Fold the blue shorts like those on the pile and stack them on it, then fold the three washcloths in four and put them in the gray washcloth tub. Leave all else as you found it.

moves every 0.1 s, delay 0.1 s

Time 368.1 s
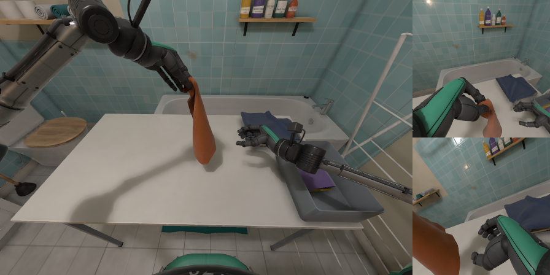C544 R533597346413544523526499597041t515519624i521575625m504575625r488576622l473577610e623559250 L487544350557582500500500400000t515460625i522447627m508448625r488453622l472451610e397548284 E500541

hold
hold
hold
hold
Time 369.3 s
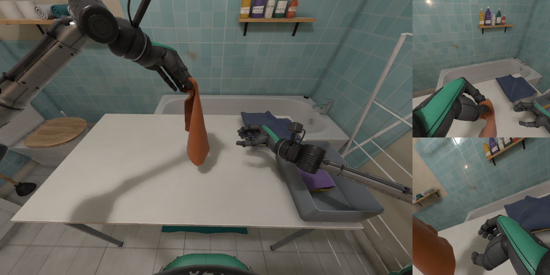C544 R533597346413544523526499597041t515519624i521575625m504575625r488576622l473577610e623559250 L487544350557582500500500400000t515460625i522447627m508448625r488453622l472451609e397548284 E500541

hold
hold
hold
hold
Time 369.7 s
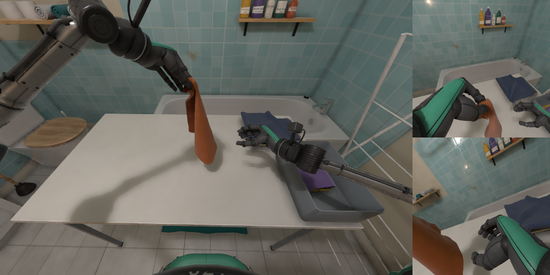C544 R533597346413544523526499597041t515519624i521575625m504575625r488576622l473577610e623559250 L487544350557582500500500400000t515460625i522447627m508448625r488453622l472451609e397548284 E500541

hold
hold
hold
hold
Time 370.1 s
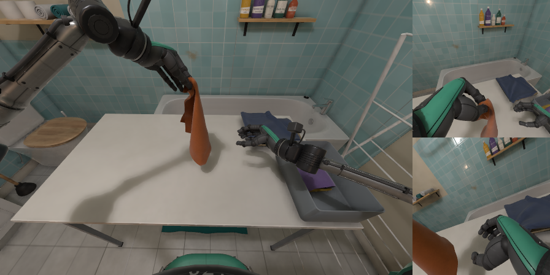C544 R533597346413544523526499597041t515519624i521575625m504575625r488576622l473577610e623559250 L487544350557582500500500400000t515460625i522447627m508448625r488453622l472451610e397548284 E500541

hold
hold
hold
hold
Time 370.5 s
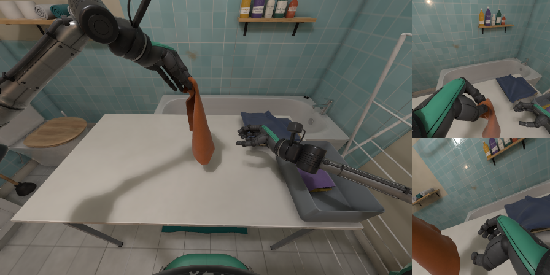C544 R533597346413544523526499597041t515519624i521575625m504575625r488576622l473577610e623559250 L487544350557582500500500400000t515460625i522447627m508448625r488453622l472451609e397548284 E500541

hold
hold
hold
hold
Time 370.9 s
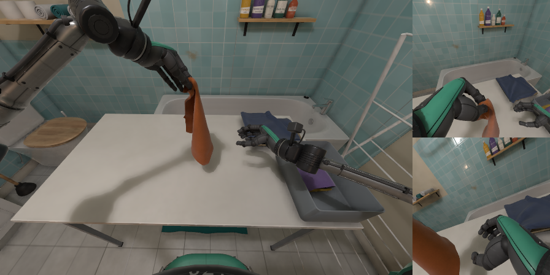C544 R533597346413544523526499597041t515519624i521575625m504575625r488576622l473577610e623559250 L487544350557582500500500400000t515460625i522447627m508448625r488453622l472451609e397548284 E500541

hold
hold
hold
hold
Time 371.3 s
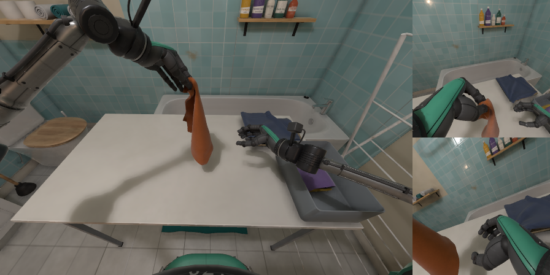C544 R533597346413544523526499597041t515519624i521575625m504575625r488576622l473577610e623559250 L487544350557582500500500400000t515460625i522447627m508448625r488453622l472451609e397548284 E500541

hold
hold
hold
hold
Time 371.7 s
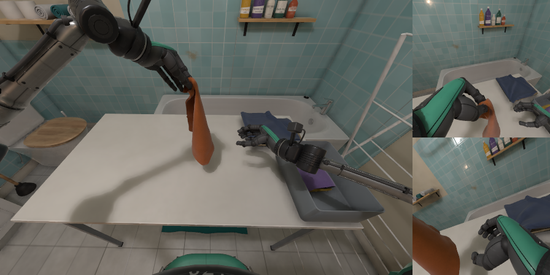C544 R533597346413544523526499597041t515519624i521575625m504575625r488576622l473577610e623559250 L487544350557582500500500400000t515460625i522447627m508448625r488453622l472451609e397548284 E500541

hold
hold
hold
hold
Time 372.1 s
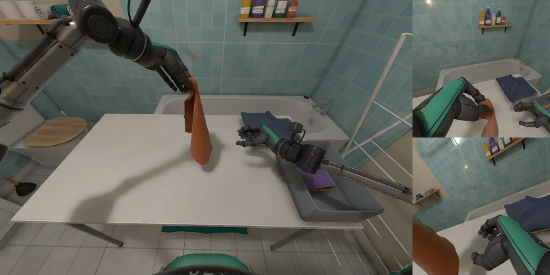C544 R533597346413544523526499597041t515519624i521575625m504575625r488576622l473577610e623559250 L487544350557582500500500400000t515460625i522447627m508448625r488453622l472451609e397548284 E500541

hold
hold
hold
hold
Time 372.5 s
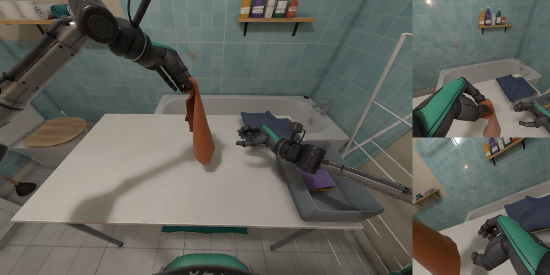C544 R533597346413544523526499597041t515519624i521575625m504575625r488576622l473577610e623559250 L487544350557582500500500400000t515460625i522447627m508448625r488453622l472451610e397548284 E500541

hold
hold
hold
hold
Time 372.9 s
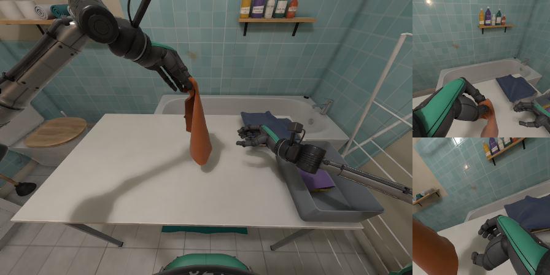C544 R533597346413544523526499597041t515519624i521575625m504575625r488576622l473577610e623559250 L487544350557582500500500400000t515460625i522447627m508448625r488453622l472451609e397548284 E500541

hold
hold
hold
hold
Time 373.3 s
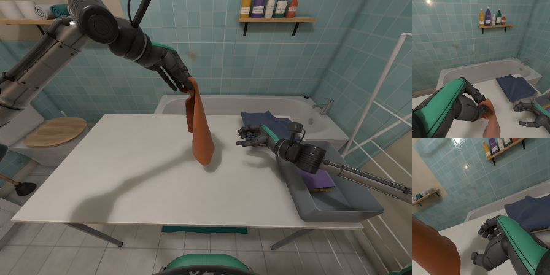C544 R533597346413544523526499597041t515519624i521575625m504575625r488576622l473577610e623559250 L487544350557582500500500400000t515460625i522447627m508448625r488453622l472451610e397548284 E500541

hold
hold
hold
hold
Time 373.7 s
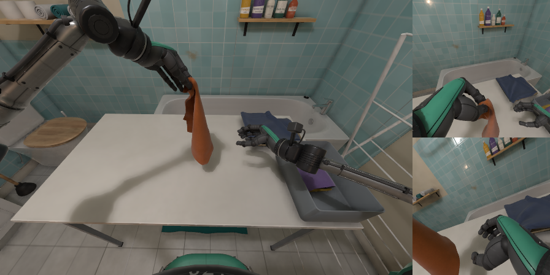C544 R533597346413544523526499597041t515519624i521575625m504575625r488576622l473577610e623559250 L487544350557582500500500400000t515460625i522447627m508448625r488453622l472451609e397548284 E500541

hold
hold
hold
hold
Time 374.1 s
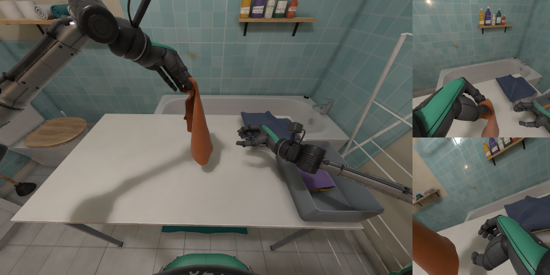C544 R533597346413544523526499597041t515519624i521575625m504575625r488576622l473577610e623559250 L487544350557582500500500400000t515460625i522447627m508448625r488453622l472451609e397548284 E500541

hold
hold
hold
hold
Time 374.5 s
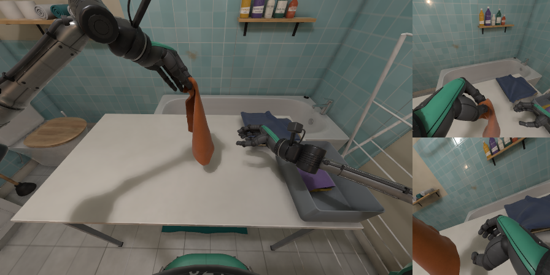C544 R533597346413544523526499597041t515519624i521575625m504575625r488576622l473577610e623559250 L487544350557582500500500400000t515460625i522447627m508448625r488453622l472451609e397548284 E500541

hold
hold
hold
hold
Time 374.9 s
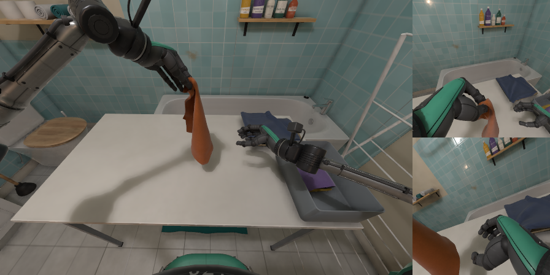C544 R533597346413544523526499597041t515519624i521575625m504575625r488576622l473577610e623559250 L487544350557582500500500400000t515460625i522447627m508448625r488453622l472451609e397548284 E500541

hold
hold
hold
hold
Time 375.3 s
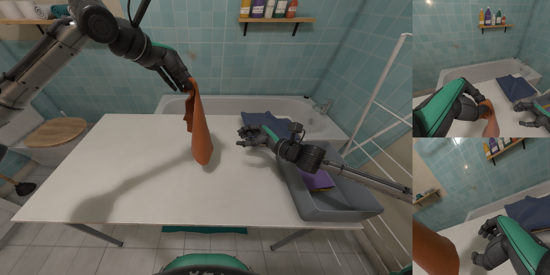C544 R533597346413544523526499597041t515519624i521575625m504575625r488576622l473577610e623559250 L487544350557582500500500400000t515460625i522447627m508448625r488453622l472451610e397548284 E500541

hold
hold
hold
hold
